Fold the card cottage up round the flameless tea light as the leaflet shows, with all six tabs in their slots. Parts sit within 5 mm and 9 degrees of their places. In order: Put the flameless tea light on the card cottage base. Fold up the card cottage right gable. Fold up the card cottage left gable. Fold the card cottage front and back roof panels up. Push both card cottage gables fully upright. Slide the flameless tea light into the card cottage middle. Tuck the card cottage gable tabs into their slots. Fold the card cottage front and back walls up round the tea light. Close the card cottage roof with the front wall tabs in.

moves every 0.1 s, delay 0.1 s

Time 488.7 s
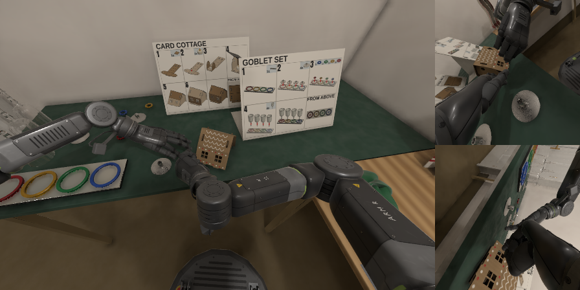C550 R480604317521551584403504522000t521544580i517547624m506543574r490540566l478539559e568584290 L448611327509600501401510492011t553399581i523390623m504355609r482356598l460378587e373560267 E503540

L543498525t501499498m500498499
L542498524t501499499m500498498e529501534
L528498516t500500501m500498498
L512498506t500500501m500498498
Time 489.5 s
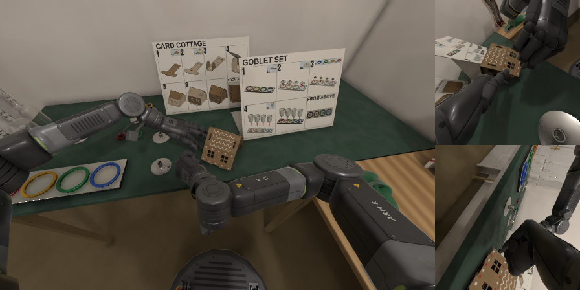C551 R480604317521551584403505522000t521544580i517547624m506543574r490540566l478539559e568584290 L465610337510600501401510492014t555400581i523390623m504351606r482356598l460378587e384561281 E503540

R503501498500499500500 L488495505t499498498
R505501496 L485487510500498502500t499500500
R506501495500498500500 L491475514500494505500t500501501
R508501495500497500500 L501462515499491507500t501500500
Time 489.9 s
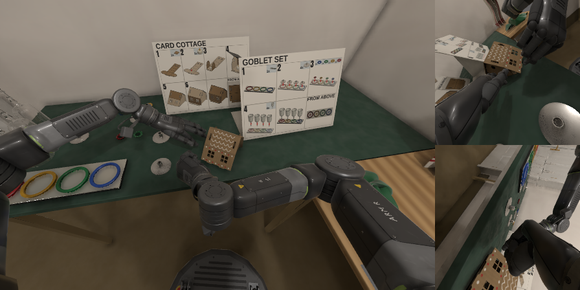C551 R481605316520551584402505521000t521544580i517547624m506543574r490540566l478539559e569585290 L460608340508600501401508490013t553399580i523390623m504350606r482356598l460378587e383560280 E503540

R509502495500497500500 L507454513499490509500e512471514
R509502495500498500500 L510455510498489509500
R508503494500498500500 L513462507498487509500t499500500
R508503495500497500500 L517471504498486508500
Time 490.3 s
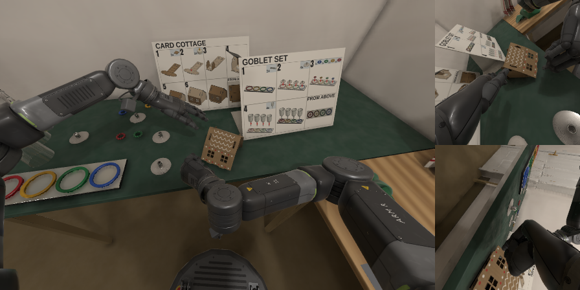C551 R484606314517551584402505517000t521544580i517547624m506543574r490540566l478539559e574585288 L462590345496600499404495474013t554398579i523390623m504350606r482356598l460378587e389548286 E503540

R508502495500497500500 L521475502497486508500t501500500
R508502494500497500500 L524478502497486507500t501500499
R508502494 L527480502497486507500t501500500
R508503494500498500500 L528482502497486507500e529478515
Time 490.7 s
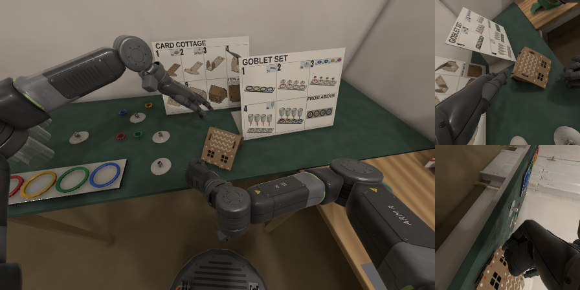C551 R486607312514551585401505514000t521544580i517547624m506543574r490540566l478539559e577585287 L470582346488599494410486458013t554398579i523390623m504350606r482356598l460378587e394542290 E503540

R508503494500497501500 L529483502496486508500e532477514
R508503494 L529487503496486508500t499500501e534479513
R508502494500497500500 L529494503497486507500t499500500
R507502494 L528498503497485506500t499500500
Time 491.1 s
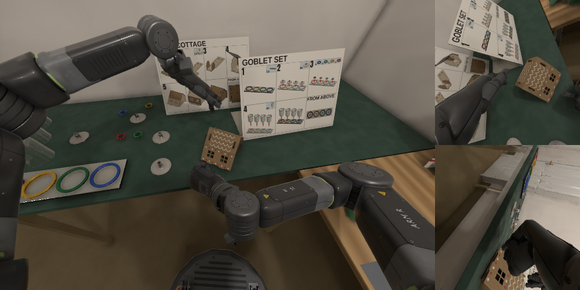C550 R489609311511551585401504511000t521544580i517547624m506543574r490540566l478539559e582585285 L480577347479597485422475443013t554399580i523390623m504350606r482356598l460378587e406534295 E503540

R507502494500497500500 L527501502496485505500t500500501
R507502494499497500500 L527502500495485505500t501500500
R507502495 L527503497494486505500
R507502495500498500500 L527505495495485504500t499500501
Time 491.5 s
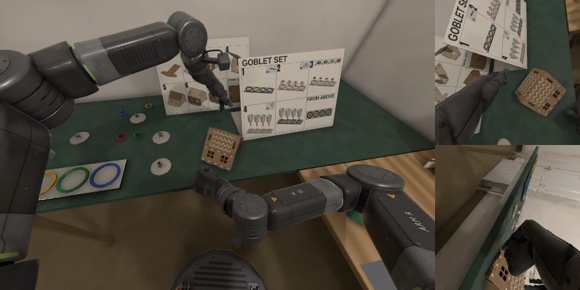C550 R492610309508552585400505507000t521544580i517547624m506543574r490540566l478539559e586585283 L490578347477594474437465431014t554399580i523390623m504350606r482356598l460378587e419531300 E503540

R507502495500497500500 L527508493495485504500
R507501495500497500500 L525511493495486504500e530499504
R505501496500498500500 L525512493495487504500
R504501496500498500500 L520511494496489503500
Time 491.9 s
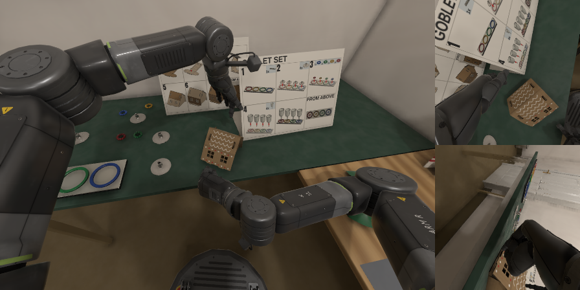C550 R494611307505552585400504503000t521544580i517547624m506543574r490540566l478539559e591585281 L502582345478590462456456422014t553399581i523390622m504350606r482356598l460378587e435530302 E503540

R503500497 L514508494497492502500
L507505496499495501500t500500499
R500499499 L503502497
Lt501500499
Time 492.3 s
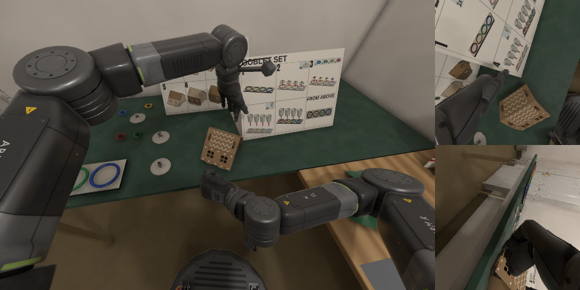C550 R495611306504552585400504502000t521544580i517547624m506543574r490540566l478539559e593584280 L506585343479588458463453420014t553399581i523390622m504350606r482356598l460378587e439531303 E503540

Lt502499499
hold
hold
Lt499500500
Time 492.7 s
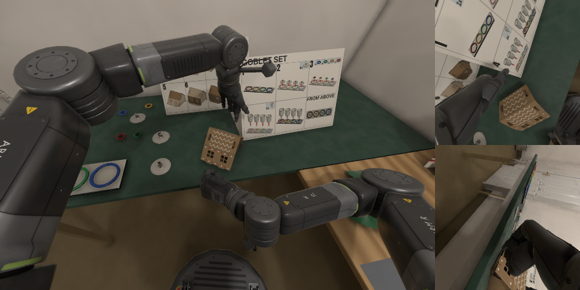C550 R495611306504552585400504502000t521544580i517547624m506543574r490540566l478539559e593584280 L506585343479588458463453420013t554398579i523390622m504350606r482356598l460378587e439531303 E503540

R499499499 L499498499i500497498
hold
R499499499 Lt501500499
R499499499 L499499499
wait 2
Li498504501m500507506r502506506
Lm499507506r503506506
Lm499507506r503506506
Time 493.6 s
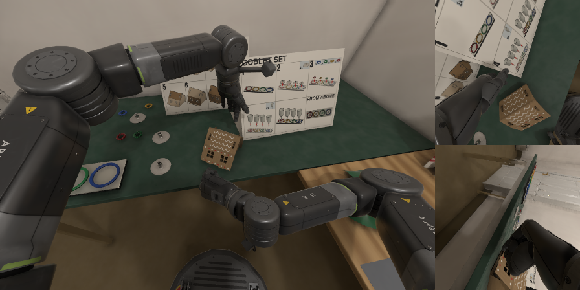C550 R495611306504552585400504502000t521544580i517547624m506543574r490540566l478539559e592584280 L506585343479588458463453420011t555399578i523392623m504352608r483357599l460378587e439531303 E503540

Lm499507506r502507506
Lm500507506r501507506
Lm500508505r501507505
Lm500508505r501507505
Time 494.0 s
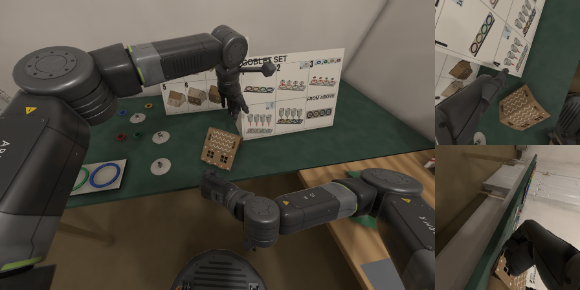C550 R495611306504552585400504502000t521544580i517547624m506543574r490540566l478539559e592584280 L506585343479588458463453420003t555399578i521399626m503362616r486366608l460378587e439531303 E503540

Lm500508505r500507505
Lm500508504r500507505
Lm500507503r500508504
Lt500500501m500505502r501508504
